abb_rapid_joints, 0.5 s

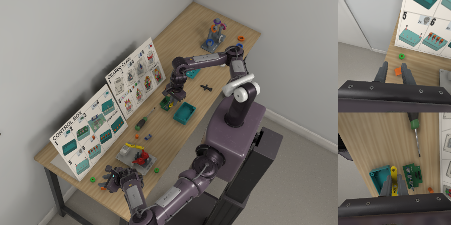R joints 70 67 -82 112 -84 -11 -121, 406 -298 131, 0 0 -100, 96 -27 0, 13. L joints 96 76 -134 124 -16 -45 -66, 475 300 119, 66 7 -74, 10 -99 0, 32. Torso joints 792. Base. Camera 35 914 1674, 18 -58 -79, -88 -45 13
T_ROB_R: MoveAbsJ [70.2,67.1,-81.6,112.0,-83.7,-11.0,-120.6], vmax, fine, tool0;
T_ROB_R: g_MoveTo 12.6;
T_ROB_L: MoveAbsJ [95.6,76.4,-134.0,124.2,-15.6,-45.3,-65.6], vmax, fine, tool0;
T_ROB_L: g_MoveTo 32.4;
Set_torso [792.2];
Set_base [0.0,0.0,0.0];

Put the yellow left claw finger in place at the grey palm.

T_ROB_R: MoveAbsJ [82.5,52.6,-96.1,112.2,-80.3,-9.0,-126.5], vmax, fine, tool0;
T_ROB_R: g_MoveTo 0.5;
T_ROB_L: MoveAbsJ [95.5,76.4,-134.1,124.2,-15.4,-45.3,-65.8], vmax, fine, tool0;
Set_base [0.1,0.0,0.0];
